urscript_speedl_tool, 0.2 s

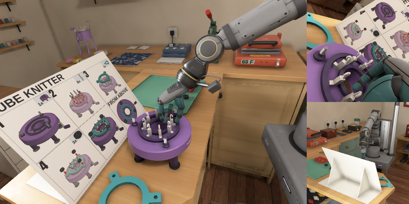R 17 313 408, -2 100 -2, -100 -2 -5, 12, tips 14 22 104, 13 57 105, 6 36 57. Base. Camera 425, -6 52 85, 99 11 0

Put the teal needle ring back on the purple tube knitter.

speedl(in_tool([0.000, 0.000, 0.000, 0.00, 0.00, 0.00]), a=5)
rq_move(214)
set_thumb([0.000, 0.000, 0.000])
set_index([0.000, 0.000, 0.000])
set_middle([0.000, 0.008, 0.013])
set_base([0.000, 0.000, 0.00])
